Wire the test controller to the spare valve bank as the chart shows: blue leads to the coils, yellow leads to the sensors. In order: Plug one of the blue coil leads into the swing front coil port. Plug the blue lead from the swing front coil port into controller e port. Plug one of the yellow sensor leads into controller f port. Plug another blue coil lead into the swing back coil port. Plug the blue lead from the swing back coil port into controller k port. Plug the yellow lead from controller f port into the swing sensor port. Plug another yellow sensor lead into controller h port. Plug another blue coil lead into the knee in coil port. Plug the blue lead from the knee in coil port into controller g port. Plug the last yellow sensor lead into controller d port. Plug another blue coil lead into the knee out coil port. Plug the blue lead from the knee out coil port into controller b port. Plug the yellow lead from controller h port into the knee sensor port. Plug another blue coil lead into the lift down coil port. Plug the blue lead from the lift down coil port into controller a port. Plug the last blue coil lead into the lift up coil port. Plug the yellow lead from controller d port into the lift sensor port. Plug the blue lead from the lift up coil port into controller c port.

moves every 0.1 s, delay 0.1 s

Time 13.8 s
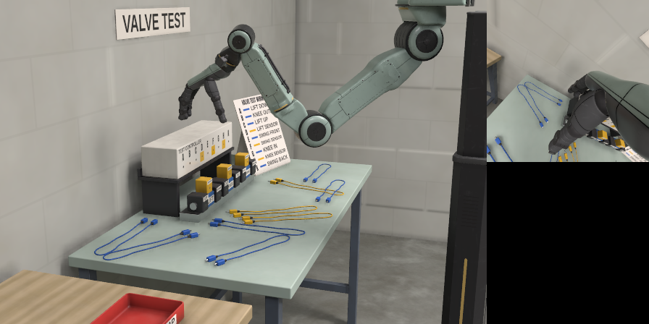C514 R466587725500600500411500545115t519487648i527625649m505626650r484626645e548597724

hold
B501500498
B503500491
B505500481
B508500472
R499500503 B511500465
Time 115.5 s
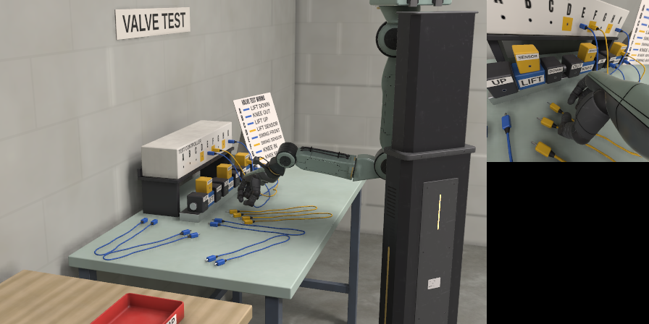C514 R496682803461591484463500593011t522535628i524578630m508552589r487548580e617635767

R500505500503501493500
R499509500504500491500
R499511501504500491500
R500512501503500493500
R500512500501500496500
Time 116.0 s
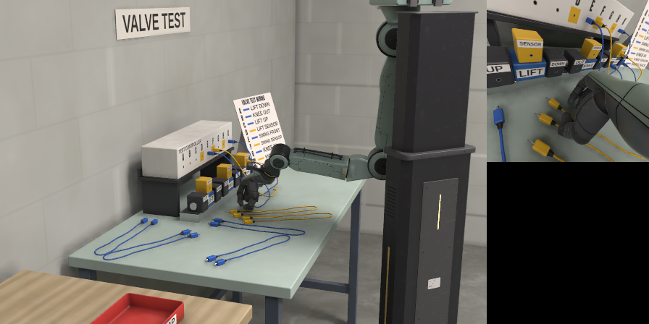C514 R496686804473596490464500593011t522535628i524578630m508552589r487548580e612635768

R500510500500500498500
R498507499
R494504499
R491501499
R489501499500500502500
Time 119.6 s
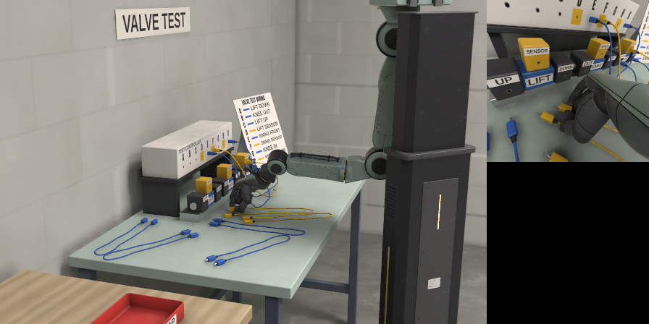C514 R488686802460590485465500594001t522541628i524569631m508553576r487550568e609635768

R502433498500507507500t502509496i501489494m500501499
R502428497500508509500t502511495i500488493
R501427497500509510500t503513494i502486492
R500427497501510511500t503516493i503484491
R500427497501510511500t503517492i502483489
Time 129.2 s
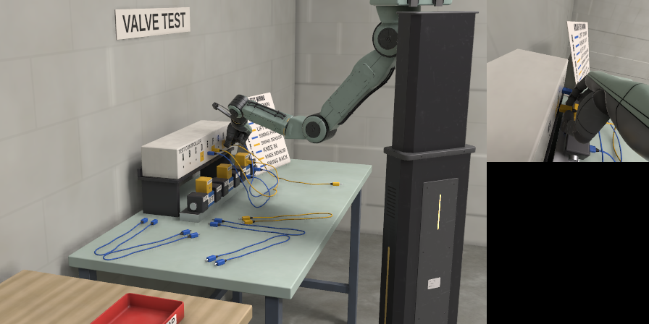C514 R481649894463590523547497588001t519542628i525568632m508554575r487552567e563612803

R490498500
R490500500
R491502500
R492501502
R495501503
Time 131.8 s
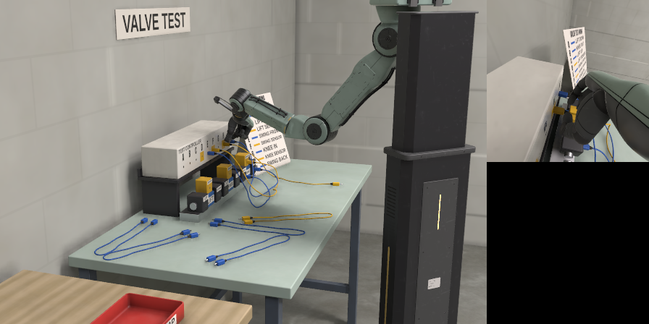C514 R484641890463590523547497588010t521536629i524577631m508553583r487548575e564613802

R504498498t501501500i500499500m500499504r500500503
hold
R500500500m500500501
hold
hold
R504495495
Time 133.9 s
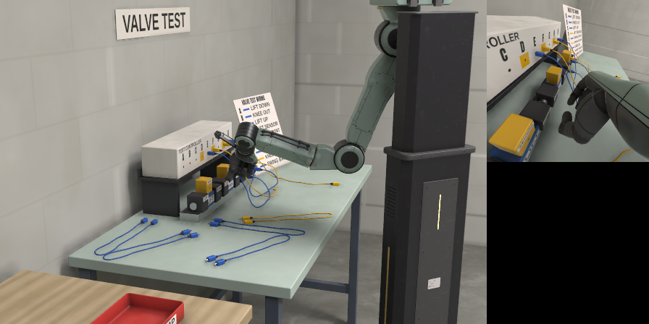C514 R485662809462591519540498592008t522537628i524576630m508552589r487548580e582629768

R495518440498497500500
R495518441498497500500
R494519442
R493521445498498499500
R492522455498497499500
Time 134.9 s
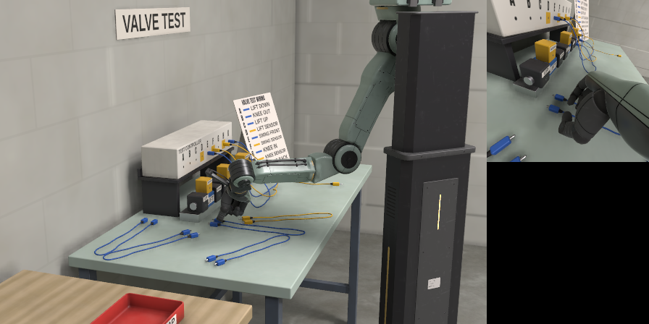C514 R478682764461591514534499594008t522537628i524576630m508552589r487548580e575625753

hold
hold
hold
R500502502499499497500
R501505504497498493500
R501508505497498491500
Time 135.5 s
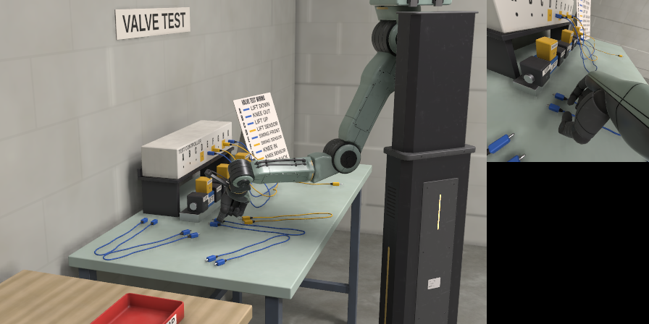C514 R479683764464593512532500595008t522537628i524576630m508552589r487548580e575625753

R501510505497498491500
R500511503498498494500
R500512502499499496500
R500510501
R499506501
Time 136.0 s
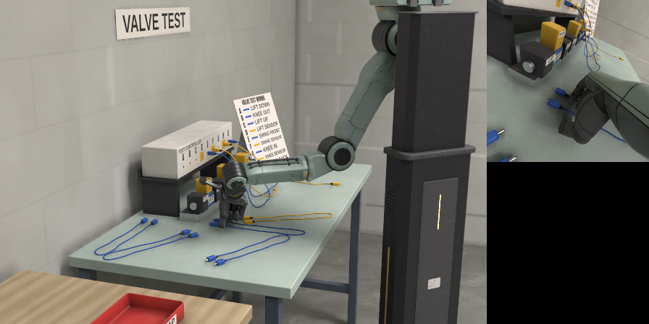C514 R479689766476597508530500595008t522537628i524576630m508552589r487548580e570623754

R495503502
R492501502
R491501503500500502500
R490501503501500504500
R491500503502500507500
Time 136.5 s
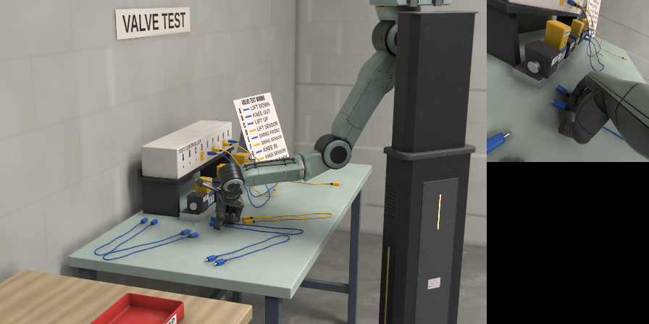C514 R476691767474596508530500595008t522537628i524576630m508552589r487548580e568622754

R493501502503500510500
R496502501503500509500
R497503500502500507500
hold
Rt500499501
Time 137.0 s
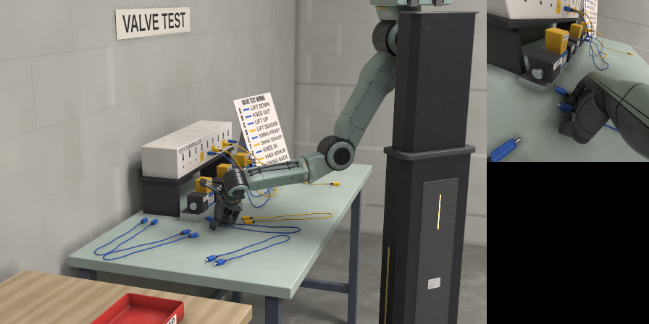C514 R472691768460591513530500595007t522538628i524576630m508552589r487548580e570623754

hold
hold
R500502501500500500500t500499502
Rt500498502i500500501
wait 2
R500503500t500500501i500498500
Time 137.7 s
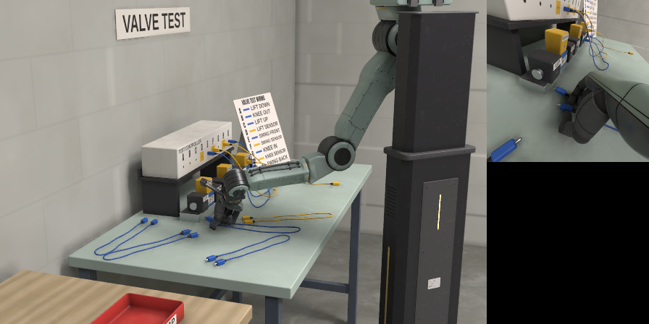C514 R472691768460591513530500595007t522538628i524576631m508552589r487548580e570623754

Rt500503500i501495500
Ri501495500
R500503501t500503500i501495500
Ri500498500
Rt500505498i501494497m500500499r500500499
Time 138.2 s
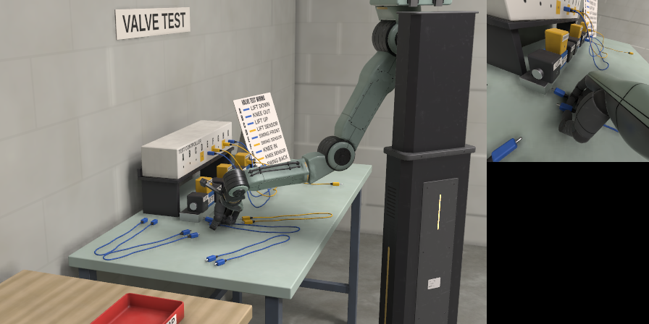C514 R472691768460591513530500595003t523540628i525571631m508552589r487548580e570623754

Rt501512494i502487493m500500496r500500496
Rt502518491i504482489
Ri503482490m500500496r500500496
Rm500500496r500500497
Rm500500496r500500497
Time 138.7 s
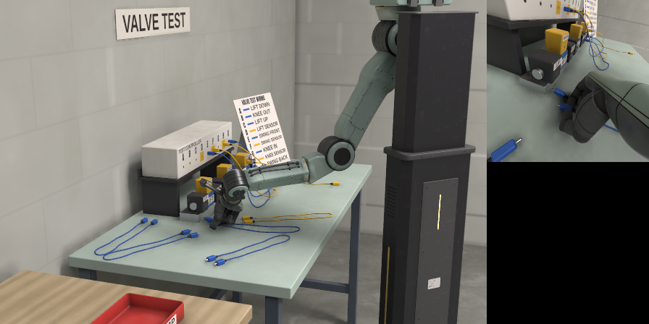C514 R472691768460591513530500595000t523541628i524570630m508552585r487548575e570623754

Rt502518491i502481489m500500496r500501497
hold
Rm500500496r500501497
hold
R501501500m500501497r500501497
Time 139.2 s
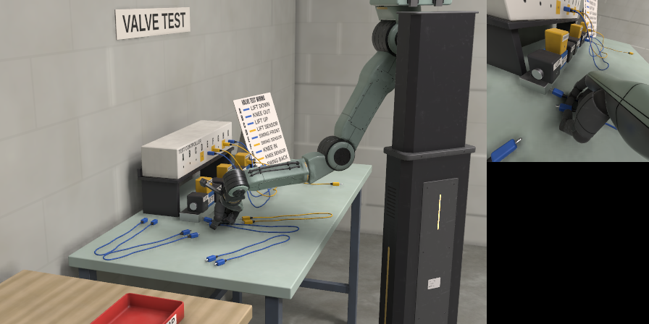C514 R472691768460591513530500595000t523542628i526569631m508553579r487550571e570623754

R501491500500500500500
R500477501500500501500
R500458502501500503500t502515493i502484491m500501499r500502499
R501445504502500505500t502516492i502483490
R501437504503500507500t503518491i504481489
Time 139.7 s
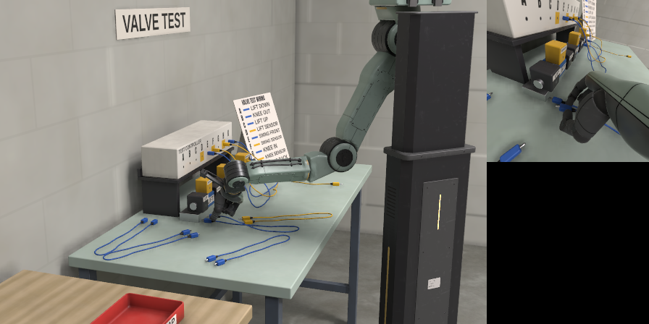C514 R472680769458590513530500595001t522541628i524569632m508554576r487551568e573625754

R501432505504501509500t503519490i504481488
R501429506504501510500
R501429506504501511500
R501429506505501511500
R500429506505501512500
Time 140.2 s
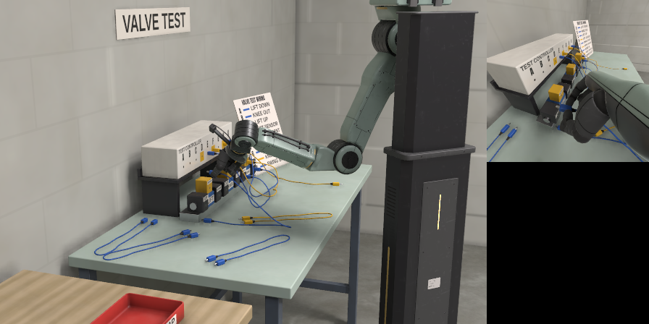C514 R472642772443580518530500595001t521542628i525569632m508554575r487552567e577626755

R500429505505501512500
R501428505506500511500
R501428505506500511500
R501429505505501512500
R500428505505501512500
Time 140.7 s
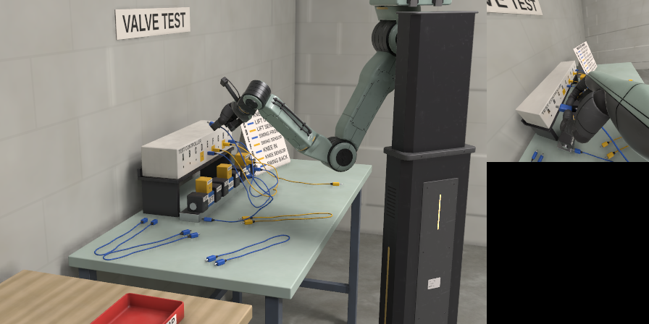C514 R472602775428564525531497595001t521542628i525569632m508554575r487552567e570623752

R500428505505501512500
R500428505505500511500
R500428505505500510500
R501430505504501509500
R501433505503500508500
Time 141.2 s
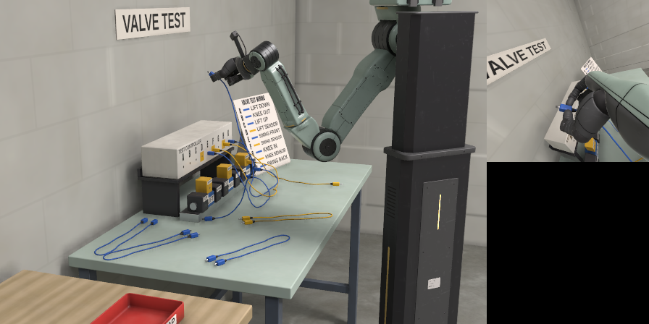C514 R472561778417546530532496595001t521542628i525569632m508554575r487552567e556612746

R503440506503501506500
R505448508502502504500
R508458511502503502500
R512466515502505502500t504516492i503483489
R516476519503506502500t503513494i502485491
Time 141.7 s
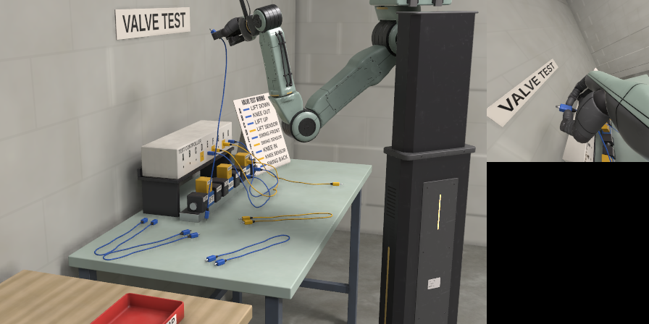C514 R474530782414538534535495593001t521542628i525569632m508554575r487552567e540596742

R519484522503507501500t503509496i502490494m500500499r499500499
R522492526503509501500
R525497530503510501500t502510496m500500501
R528500535504511500500t502512495i502488493m500500501r500500501
R531501539505513500500t502510496i502489494
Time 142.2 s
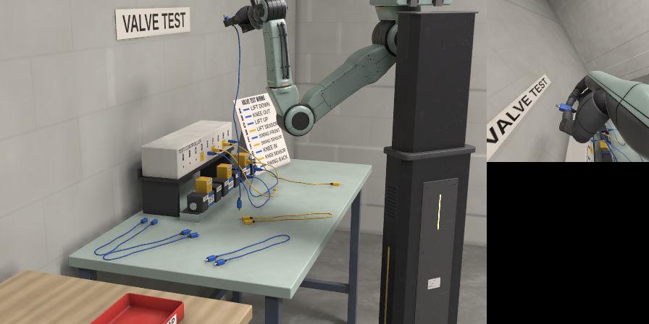C514 R486522796419534548548491587001t522541629i525569632m508554575r486552566e537593746

R535500542505514500500t502512495i502488493
R537500545505515500500t503514493i503486491
R537500546505515500500t503516492i503484490
R536500544505515499500t503518491i504483489
R534500541505514499500t503519490i503481488
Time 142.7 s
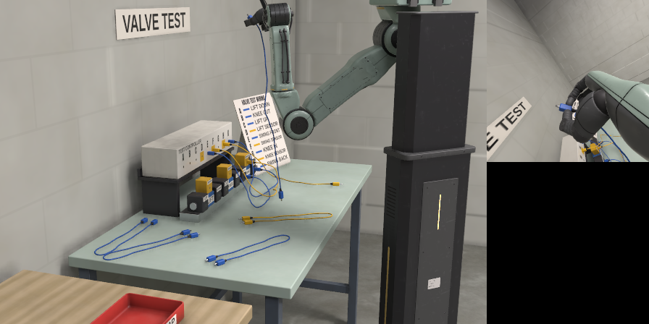C514 R506522821435529570569483571001t522541628i526569632m508554576r486552567e539599760

R531500537505513499500i504481488
R529502533504511498500
R529504530503509498500
R531509528503508499500
R534514527502508499500
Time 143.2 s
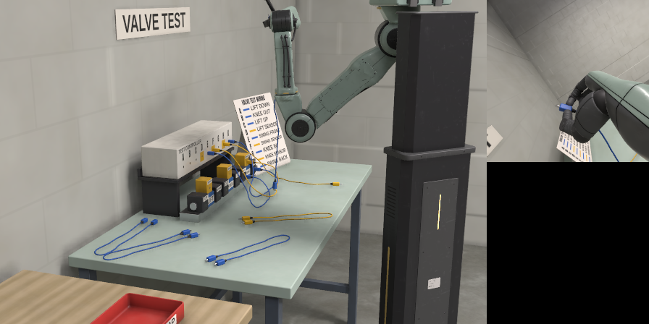C514 R524522841453524585582476553001t522541629i525569632m508554576r486552567e544605775

R536521525501509498500t503517492i503483490
R538528523500510497500t502513494i502487492r500500499
R539535520498513496500t503515493i503485491
R539541517496516496500t503517492i504483490
R541547516495517495500t503518490i502482488r500500501
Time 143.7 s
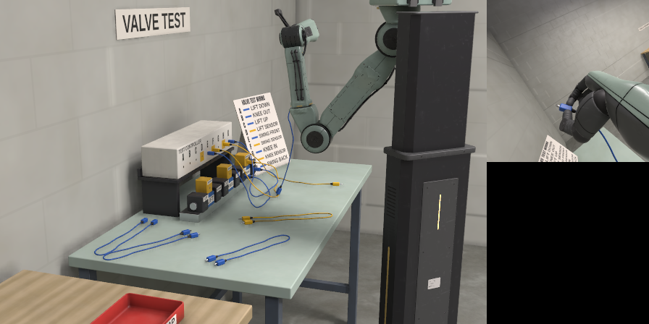C514 R546536855470525592588471537001t522542629i526569632m508554576r486552567e561617784

R544550516494518495500t503519490i500481488
R546549515494518495500
R546549514494517495500
R533556512496512496500
R514565509497506498500
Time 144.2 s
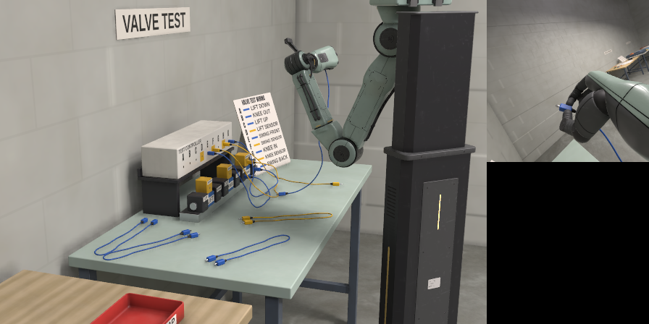C514 R572563864503535594593465510001t522542629i525569632m508554576r486552568e586629783

R494567503495499500500
R477564499491493502500
R466558497488488503500
R460554496486485503500
R458551495485483503500
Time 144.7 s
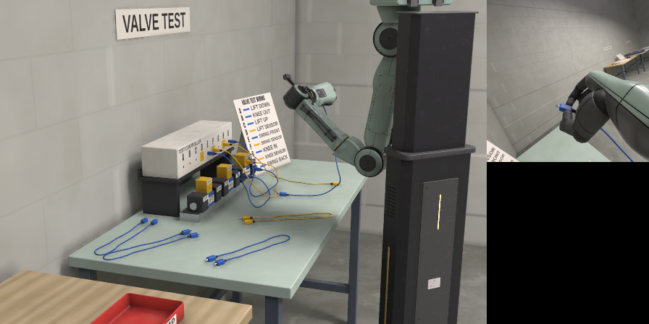C514 R567599866498546589592467519001t522542629i525569632m508554576r486552568e604634773

R458550495484482502500
R458551495484482501500
R458552495485482500500
R459552495485482499500
R460552495485482498500
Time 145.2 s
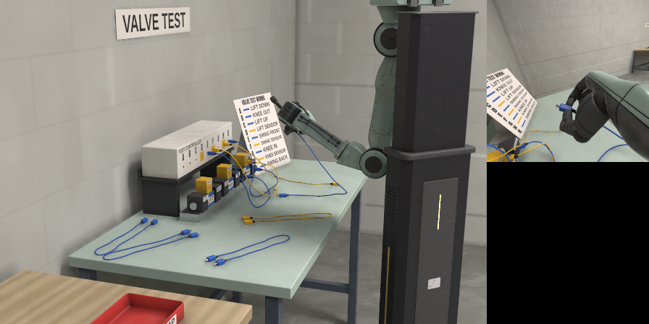C514 R542630862472567568582479554001t522542629i525569632m508554576r486552568e607635771

R460553495486481497500
R461553495486480495500
R462552495486480494500
R460550495487480493500
R460544498489482494500
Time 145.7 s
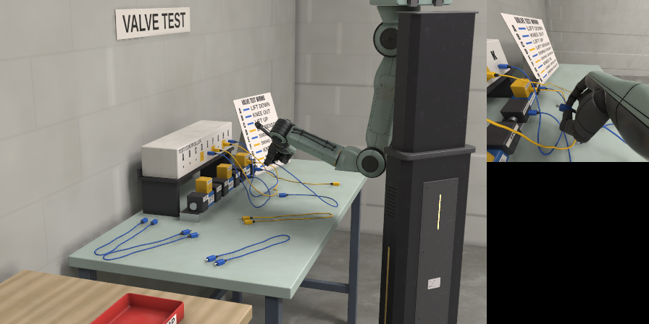C514 R520661858460585535557492582001t522542629i525569632m508554576r486552568e604634773

R462535501492486495500
R469522504495491497500
R477510505498495499500
R486502504
R495499501500499500500
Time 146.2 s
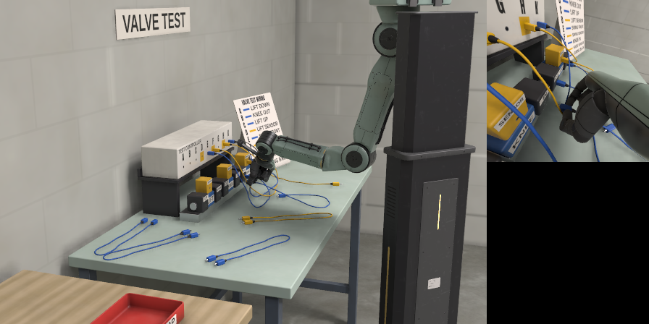C514 R503679858462591515537500593001t522542629i525569632m508554576r486552568e593632779

Rt503519490
Rt502515493i503484491m500500499r500500499
R499500500t501511495i502488493
Rt501510496i502489494
hold
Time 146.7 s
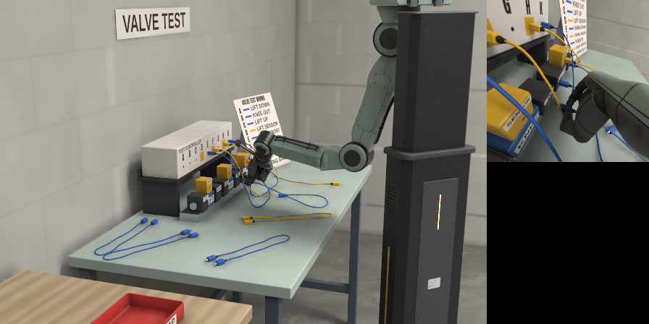C514 R501679858462591515537500593001t522541629i524569632m508554575r486552567e592631780

Rm500500501
hold
R496498501499505498500
R491497501498510496500
R489498502499508496500t502512495i502487493r500499501
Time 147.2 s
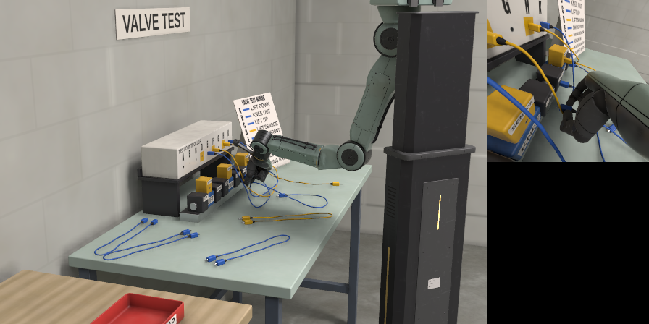C514 R500678858465592516542500591001t521541629i524569632m508554576r486552567e590631781

R491499502t502514493i503485491
R494499502
R495499502t502510496i502489494r500501499
R496499502t503512495i503487493
R496500501t503514493i503485491
